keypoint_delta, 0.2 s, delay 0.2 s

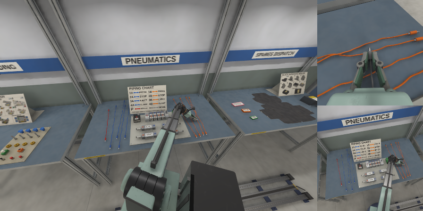R 383 827 759, 79 59 -15, -19 0 -98, 10. Base. Camera 851, 0 65 76, 100 0 0

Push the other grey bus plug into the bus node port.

R499416522447547460441547484 B500500500
